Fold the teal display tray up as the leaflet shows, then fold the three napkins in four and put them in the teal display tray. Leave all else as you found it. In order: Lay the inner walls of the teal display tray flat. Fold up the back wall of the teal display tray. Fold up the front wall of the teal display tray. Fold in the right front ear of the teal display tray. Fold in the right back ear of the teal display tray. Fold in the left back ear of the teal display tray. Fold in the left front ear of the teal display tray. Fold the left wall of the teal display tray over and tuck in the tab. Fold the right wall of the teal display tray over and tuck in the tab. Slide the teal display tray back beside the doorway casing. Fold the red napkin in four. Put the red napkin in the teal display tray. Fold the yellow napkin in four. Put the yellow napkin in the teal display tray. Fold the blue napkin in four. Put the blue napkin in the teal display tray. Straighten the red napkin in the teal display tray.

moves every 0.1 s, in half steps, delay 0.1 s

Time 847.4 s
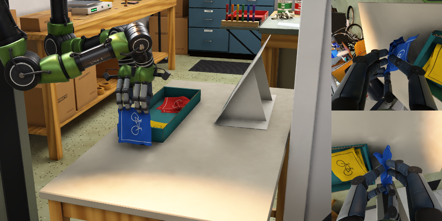C520 R480626604494598484468483407000t500490645i512507645m488507645e394588585 L465626611495573432524567570000t500512644i512495645m488497646e399591690

B500544501
B500533500
B500520500
hold
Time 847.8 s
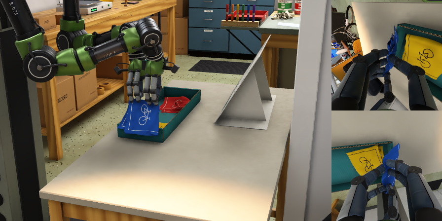C520 R487626623494598483468482407000t500490645i512507645m488507645e401588602 L471626629495573432524567570000t500512644i512495645m488497646e405591708

hold
hold
hold
hold
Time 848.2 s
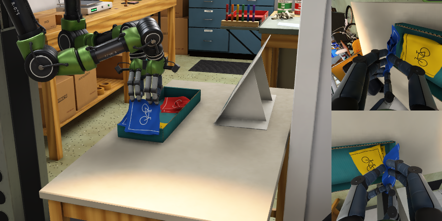C520 R487626623494599484468483407000t500490645i512507645m488507645e401588604 L471626630495574432525567571000t500512644i512495645m488497646e406591710

hold
hold
hold
hold
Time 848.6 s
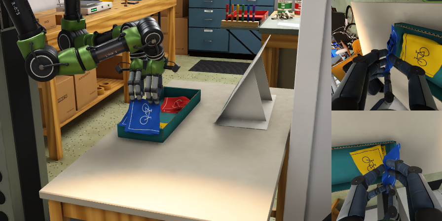C520 R487626624494598484468483407000t500490645i512507645m488507645e401587604 L472626631495573432524567570000t500512644i512495645m488497646e405591710

R502510512 L502510512
R507522527498500500500 L509522527498500500500
R509530539 L513530538496500501500
R510532545496500501500 L516530542496500501500
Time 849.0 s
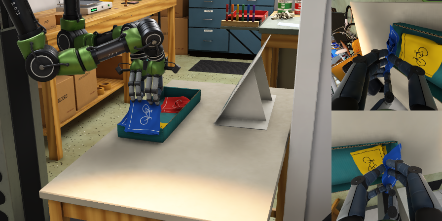C520 R488627625494598484468483407000t500490645i512507645m488507645e402587605 L472627632495573432524567570000t500512644i512495645m488497646e404591710

R517528558496500501500 L519526558496500501500
R523526571496500501500 L523522571496500501500
R527522580 L525522581
R528522582 L527522580
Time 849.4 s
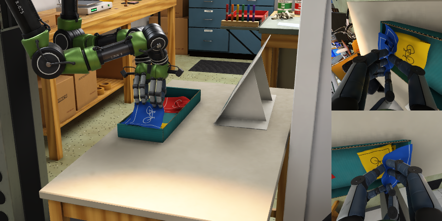C520 R491633635493598481468480407000t500490645i512507645m488507645e406586608 L476632641494571430524569568000t500512644i512495645m488497646e400590711

R526520573 L524522573
R522518563 L522520563
R519516558 L518518556
R516518554 L518518552
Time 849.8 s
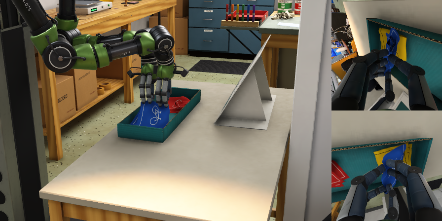C520 R495636648493598480468479408000t500490645i512507645m488507645e412583614 L480636654494571429524570568000t500512644i512495645m488497646e398590709

R516520552 L517520550
R515520550 L517524550
R515520548500500500500 L517526548
R515520546 L515526548
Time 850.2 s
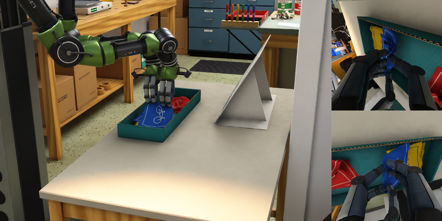C520 R498640657493598480468479408000t500490645i512507645m488507645e417580618 L484639663494571429524570568000t500512644i512495645m488497646e398590707

R514522542 L514524544
R513522538 L512522541
R515520536 L509522537
R512520534 L509522535
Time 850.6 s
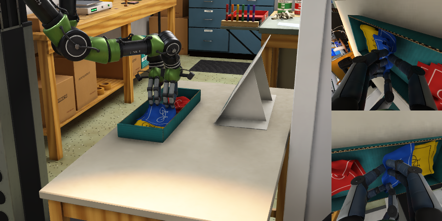C520 R502645666492598480468478408000t500490645i512507645m488507645e423575624 L487645672494571429524570568000t500512644i512495645m488497646e399591705

R512518530502500498500 L508520533
R509518529504500497500 L508518531502500500500
R509518527 L507516527504500499500
R507516525 L507516525
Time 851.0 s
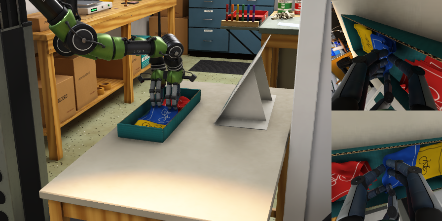C520 R504648670493598480468479408000t500490645i512507645m488507645e426572627 L488648677494571430524570568000t500512644i512495645m488497646e401591705

R503512516502500500500 L503510516
hold
L498500502
R498498498
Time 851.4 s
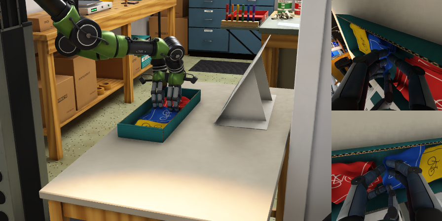C520 R505650674493598482468480407000t500490645i512507645m488507645e429569629 L489650681494572431524569569000t500512644i512495645m488497646e402591704

hold
Rt500494500i500507501m500507501 Li500505498
R498500500502500500500t500488500i500514501m500513501 L500500500502500500500t500496498i500501499m500502498
R498500502t500487500i500515501m500514501 Lt500502501i500494501m500493501
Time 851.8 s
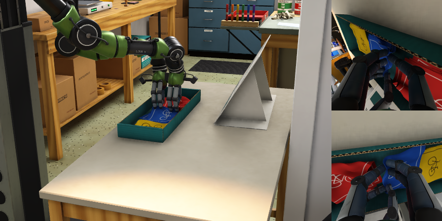C520 R505650674493598482468481407004t500489645i512510646m488510646e429569629 L489650681494572431524568569000t500512644i512495645m488497646e402591704

R498500502504500497500t500493500i500508501m500507501 L500500500504500499500t500506501i500489501m500487501
R498500502t500499500i500501500m500501500 L500500502t500507502i500489501m500486501
R497500505506500497500t500502500i500498500 L501500506506500497500t500505501m500491501
R499498508507500497500i500498500 L502500510509500496500i500497501
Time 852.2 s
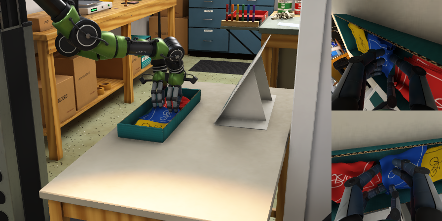C520 R505651675494598483467482407024t500479645i512520646m488520647e429569629 L490651681494573432524567570012t500516645i512486646m488487646e402591704

R503498516513500495500m500499500 L505498517514502497500
R506496523515500495500 L508496523516502497500
R507492529517500495500 L511492526516502497500
R507486529515500493500 L509488527518502497500
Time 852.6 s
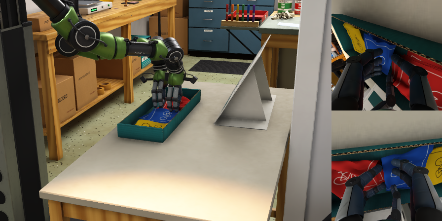C520 R506651677496599489467489406021t500481645i512518646m488518646e428570628 L491651684495577437526562574018t500518645i512483647m488483647e403591704

R507476527515500493500 L509474525516502497500
R506468521513500495500 L508462521514502497500
R504460511511500496500 L505456513510502498500
R501458504 L499456504508502499500
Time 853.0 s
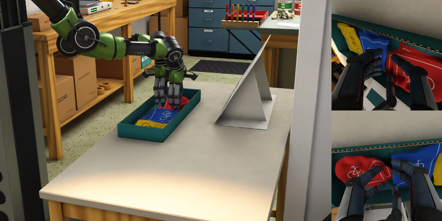C520 R507647682499600498467498406020t500481645i512518646m488518646e427571628 L493647689496583444527555579018t500518645i512483647m488483647e404591704

R498460498506500497500 L496458499506502499500
R497462496506500499500 L496460499506500499500
R497474496 L496472499
R498486498502500500500 L496484499502500500500
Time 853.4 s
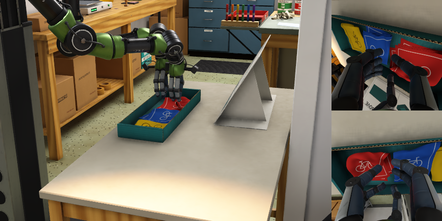C520 R508641683501600502467503406020t500481645i512518646m488518646e425573626 L493640690496585448529551581018t500518645i512483647m488483647e404591705

R496496499
hold
hold
hold
hold
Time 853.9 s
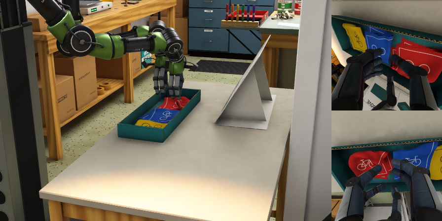C520 R508639683501600503467503406020t500481645i512518646m488518646e425573626 L492638690496586449529550582018t500518645i512483647m488483647e404591705

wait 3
R492498489498500500500t500491500i500509500m500509500
R485496476t500483500i500517500m500517500
R474496456494500501500t500482500i500518500m500519500
R465496441493500503500i500513500m500513500 L498496498
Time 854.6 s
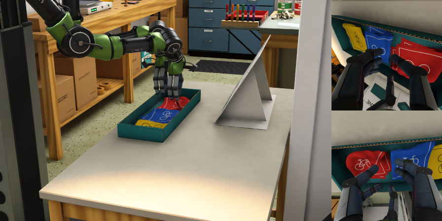C520 R506639680501600502467502406047t500467645i512531647m488531647e422575624 L493638690496586449529550582018t500518645i512483647m488483647e404591705

R455496433489500504500t500494500
R453496432489500504500
R451498434487500505500
R451502436487500505500
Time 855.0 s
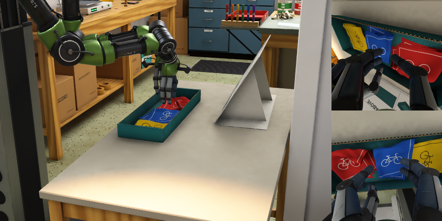C520 R500638669499600496467496406059t500461645i512538647m488537647e417579620 L492638690496586449529550582018t500518645i512483647m488483647e404591705

R446510441485500507500
R443518445485500507500
R440522448483500507500
R442526450483500505500
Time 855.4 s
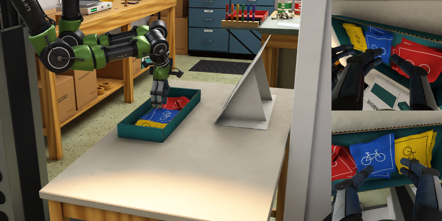C520 R489641658495599487467486407059t500461645i512538647m488538647e407585614 L493638690496586449529550582018t500518645i512483647m488483647e404591705

R452536458487500505500
R464548468
R476550482496500503500
R486542490
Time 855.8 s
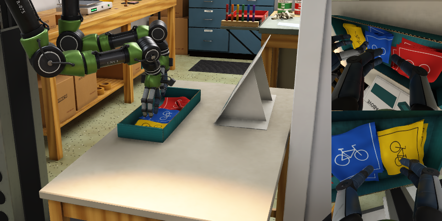C520 R483648652493598481468480408059t500461645i512538647m488538647e402587612 L492638690496586449529550582018t500518645i512483647m488483647e404591705

R493526497
R496512499
hold
hold
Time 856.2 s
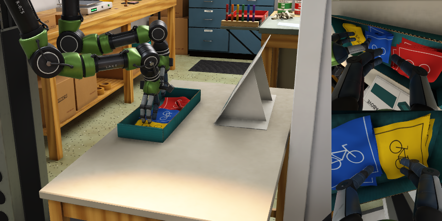C520 R482652651493598481468479408059t500462645i512538647m488538647e401587612 L493638690496586449529550582018t500518645i512483647m488483647e404591705

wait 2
R494500501t500498501
R489502504
R485502507
R483502507
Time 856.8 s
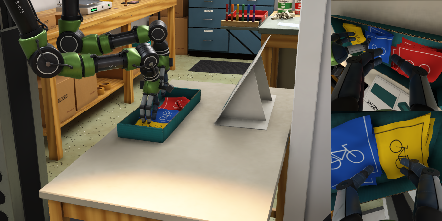C520 R482651652493598481468480408059t500462646i512538647m488538647e400587612 L493638690496586449529550582018t500518645i512483647m488483647e404591705

R487502506
hold
R494502501t500498500
hold
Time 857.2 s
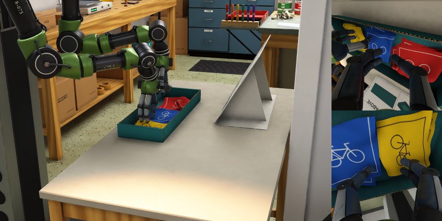C520 R480651653493598481468480408059t500462646i512538647m488538647e400587612 L492638690496586449529550582018t500518645i512483647m488483647e404591705

Rt500497500
hold
R503502495
R510502490
R516502489
R518500488
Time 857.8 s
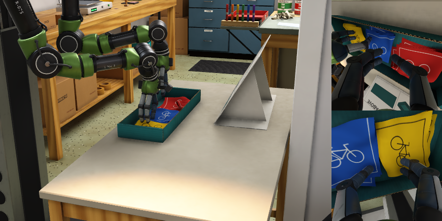C520 R481651652493598481468480408060t500461645i512538647m488538647e400587612 L492638690496586449529550582018t500518645i512483647m488483647e404591705

R513496492t500498500
R503490493
R484486491t500499500
R469484487
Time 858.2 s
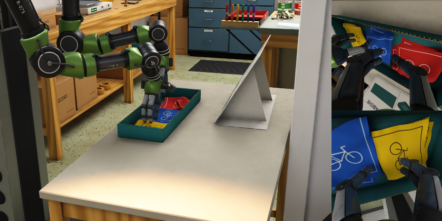C520 R483650651493598481468479408062t500459645i512538647m488538647e402587612 L493638690496586449529550582018t500518645i512483647m488483647e404591705

R465490484t500502500
R468496483
hold
R491500494
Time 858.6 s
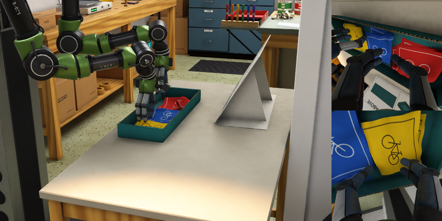C520 R478649649493598481468479408060t500460645i512538647m488538647e397588610 L492638690496586449529550582018t500518645i512483647m488483647e404591705

hold
hold
hold
R498506500
R500512500
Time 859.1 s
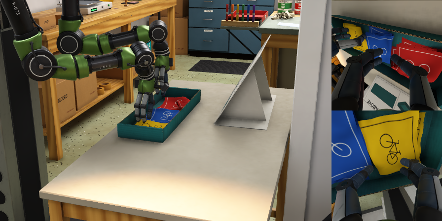C520 R478649648493598481468479408060t500461645i512538647m488538647e396588609 L493638690496586449529550582018t500518645i512483647m488483647e404591705

R500516500
R498512500
R492506501
R487504505
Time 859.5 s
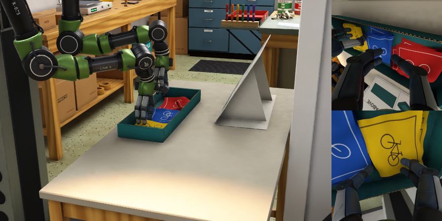C520 R478652648493598481468479408059t500461645i512538647m488538647e396588609 L492638690496586449529550582018t500518645i512483647m488483647e404591705

R481504506
R479504508
hold
hold
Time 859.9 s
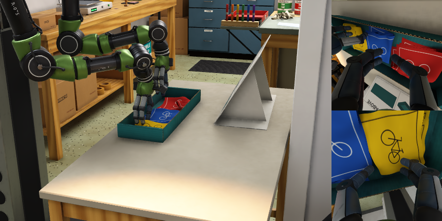C520 R476652649493598481468480408059t500462645i512538647m488538647e395589609 L492638690496586449529550582018t500518645i512483647m488483647e404591705

Rt500498501
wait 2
R492504501501494504500t500497500
R488504502501490508500
R489502504502486510500
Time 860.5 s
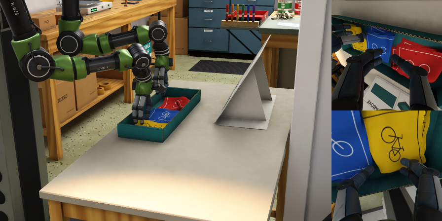C520 R475652650493598481468480407058t500462646i512538647m488538647e395589609 L492638690496586449529550582018t500518645i512483647m488483647e404591705

R489502504502484512500t500497500
R489502504500484512500
R489502504500486512500
R491502504499490508500
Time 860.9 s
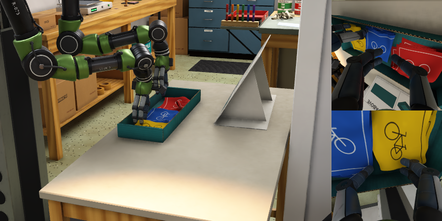C520 R474652651489598482477480405060t500461645i512538647m488538647e397588610 L493638690496586449529550582018t500518645i512483647m488483647e404591705

R494502501501494506500t500498501
hold
R496502499
hold
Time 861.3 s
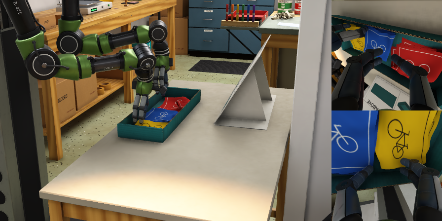C520 R473652651486597482482480404060t500460646i512538647m488538647e398588610 L492638690496586449529550582018t500518645i512483647m488483647e404591705

R496502499498500500500
R496494499498502498500
R498486498497504496500
R510476498496508491500t500499500
R524470500496514489500t500501499
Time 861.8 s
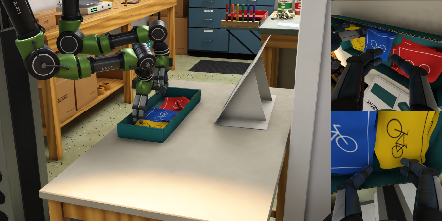C520 R473651651487597482481480404062t500459646i512538647m488538647e398588610 L493638690496586449529550582018t500518645i512483647m488483647e404591705

R537476501495518487500
R541486503496518489500t500502500
R531496502498514490500t500501500
hold
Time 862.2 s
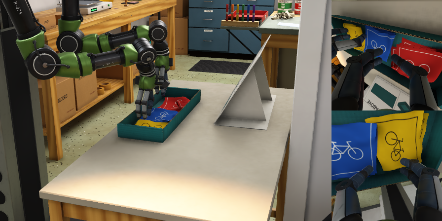C520 R480647651492598480470479407060t500460646i512538647m488538647e400587611 L492638690496586449529550582018t500518645i512483647m488483647e404591705

hold
R498498498500500500500
hold
hold
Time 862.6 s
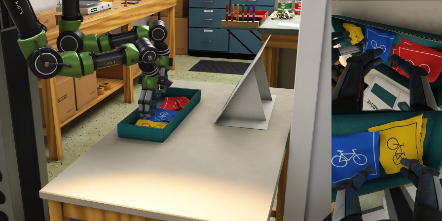C520 R481647652493598481467479408060t500461645i512538647m488538647e400587611 L492638690496586449529550582018t500518645i512483647m488483647e404591705

R518492509503498504500 L492498499502500498500t500504500i500496500m500496500
R538486517505498507500 L484494501502498498500t500512500i500487500m500487500
R555480522506498511500 L478492500501498496500t500520500i500479500m500480500
R558478526506498513500 L478492500501498496500t500525500i500474500m500475500
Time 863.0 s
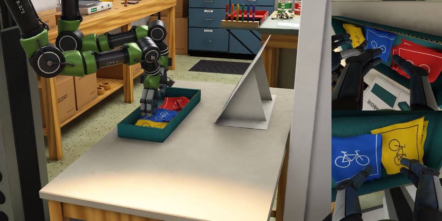C520 R485646653490598482469480407060t500461645i512538647m488538647e407585614 L491638690497586449529549582032t500525645i512476647m488476647e401591705

R558482538506498513500 L476500492503498495500t500525500i500474500m500474500
R555488555508496513500 L476510482505498495500i500482499
R553494565508496513500 L475520476507498495500m500490499
R549498568508496511500 L475524476507498495500
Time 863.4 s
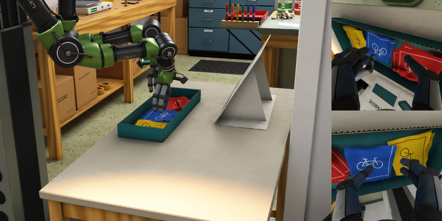C520 R495643661483597485472481406060t500461645i512538647m488538647e422576620 L488638688500587451529547583086t500552646i512449647m488449647e396590706

R537506558505498507500 L480524479
R523516545503498504500 L485522484502500498500
R512524534502498502500 L490520488
R509526529502498502500 L492516489
